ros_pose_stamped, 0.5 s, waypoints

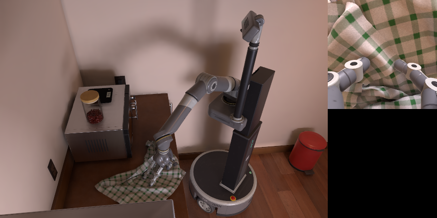R 114 692 944, 0 0 -100, 14 99 0, 42, tips 0 -34 176, 30 125 156, 0 31 178, -30 123 159. Camera -479 1373 2166, 50 -58 -64, -77 -64 -1
pose: {position: {x: 0.1135, y: 0.6915, z: 0.9439}, orientation: {x: 0.070, y: 0.998, z: -0.001, w: 0.000}}
gripper: {position: 0.0421}
thumb: {thumb_x: 0.0000, thumb_y: -0.0341, thumb_z: 0.1759}
index: {index_x: 0.0303, index_y: 0.1251, index_z: 0.1564}
middle: {middle_x: 0.0000, middle_y: 0.0313, middle_z: 0.1777}
ring: {ring_x: -0.0303, ring_y: 0.1229, ring_z: 0.1587}

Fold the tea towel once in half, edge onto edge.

pose: {position: {x: 0.1128, y: 0.6906, z: 0.9395}, orientation: {x: 0.070, y: 0.998, z: -0.001, w: 0.000}}
gripper: {position: 0.0424}
thumb: {thumb_x: 0.0000, thumb_y: -0.0340, thumb_z: 0.1760}
index: {index_x: 0.0303, index_y: 0.1252, index_z: 0.1563}
middle: {middle_x: 0.0000, middle_y: 0.0309, middle_z: 0.1781}
ring: {ring_x: -0.0303, ring_y: 0.1253, ring_z: 0.1563}
